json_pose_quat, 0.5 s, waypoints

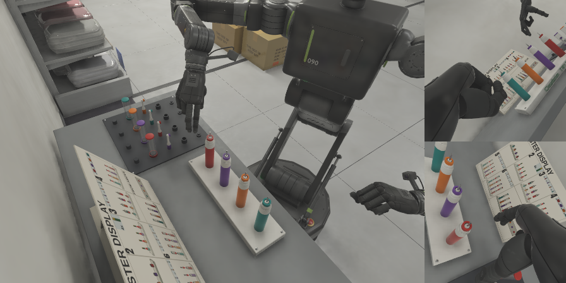R 435 -242 206, 0 0 -100, 91 42 0, 96, tips 15 -8 124, 23 103 125, 6 104 125, -10 40 66, -21 39 59. L 387 249 118, 55 -57 -61, -25 58 -77, 0, tips 35 -65 102, 21 -42 64, 6 -40 64, -10 -38 59, -22 -37 55. Base. Camera 916 159 741, -57 -40 -72, -59 80 2
{"right": {"position": [0.435, -0.242, 0.206], "rotation": [0.001, -0.538, -0.843, 0.001], "gripper": 0.096, "thumb": [0.015, -0.008, 0.124], "index": [0.023, 0.103, 0.125], "middle": [0.006, 0.104, 0.125], "ring": [-0.010, 0.040, 0.066], "little": [-0.021, 0.039, 0.059]}, "left": {"position": [0.387, 0.249, 0.118], "rotation": [0.212, -0.238, 0.864, -0.389], "gripper": 0.000, "thumb": [0.035, -0.065, 0.102], "index": [0.021, -0.042, 0.064], "middle": [0.006, -0.040, 0.064], "ring": [-0.010, -0.038, 0.059], "little": [-0.022, -0.037, 0.055]}, "base": [0.000, 0.000, 0.000]}

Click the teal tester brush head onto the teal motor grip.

{"right": {"position": [0.424, -0.320, 0.204], "rotation": [0.002, -0.558, -0.830, -0.001], "gripper": 0.066, "thumb": [0.015, 0.007, 0.125], "index": [0.023, 0.086, 0.126], "middle": [0.006, 0.085, 0.125]}, "left": {"thumb": [0.035, -0.065, 0.101]}}
